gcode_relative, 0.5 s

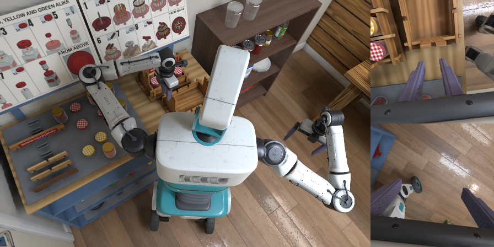R 191 -484 1008, 0 0 -100, -50 -86 0, 128. L 413 160 1020, 0 -1 -100, -82 -57 0, 32. Base. Camera -311 116 2054, 48 -5 -88, 4 -100 8

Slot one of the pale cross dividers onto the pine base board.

T2 G91 G1 X-34.5 Y105.4 Z-8.0
